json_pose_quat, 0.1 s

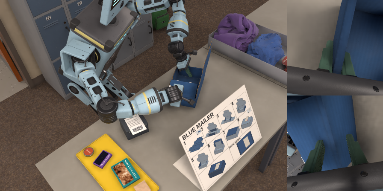R 559 -133 85, -5 67 -74, 4 -74 -67, 40. L 544 122 24, 43 3 -90, 5 -100 -1, 9. Base. Camera 881 -1136 1188, -33 61 -72, 92 39 -9
{"right": {"position": [0.559, -0.133, 0.085], "rotation": [0.360, -0.933, -0.025, 0.016], "gripper": 0.040}, "left": {"position": [0.544, 0.122, 0.024], "rotation": [0.009, -0.974, -0.024, -0.223], "gripper": 0.009}, "base": [0.000, 0.000, 0.000]}

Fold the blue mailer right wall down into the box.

{"right": {"position": [0.559, -0.113, 0.084], "rotation": [0.298, -0.954, -0.024, 0.016], "gripper": 0.048}, "left": {"position": [0.543, 0.121, 0.015], "rotation": [0.009, -0.974, -0.023, -0.223], "gripper": 0.007}}
